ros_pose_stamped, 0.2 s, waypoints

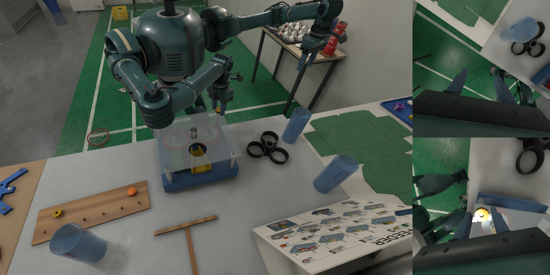R 292 28 166, 0 0 -100, 100 -3 0, 42. L 417 412 292, 0 0 -100, -7 -100 0, 60. Base. Camera 730 -407 693, -50 42 -76, 64 77 1
right_pose: {position: {x: 0.2922, y: 0.0283, z: 0.1663}, orientation: {x: -0.719, y: -0.695, z: 0.000, w: 0.001}}
right_gripper: {position: 0.0422}
left_pose: {position: {x: 0.4166, y: 0.4118, z: 0.2922}, orientation: {x: 0.999, y: -0.036, z: 0.000, w: 0.001}}
left_gripper: {position: 0.0597}
base: {forward: 0.0000, left: 0.0000, turn_left: 0.000}

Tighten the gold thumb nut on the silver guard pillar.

right_pose: {position: {x: 0.2923, y: 0.0286, z: 0.1667}, orientation: {x: -0.719, y: -0.695, z: 0.000, w: 0.001}}
right_gripper: {position: 0.0282}
left_pose: {position: {x: 0.4170, y: 0.4114, z: 0.2912}, orientation: {x: 1.000, y: -0.031, z: 0.000, w: 0.000}}
base: {forward: 0.0000, left: -0.0002, turn_left: 0.000}
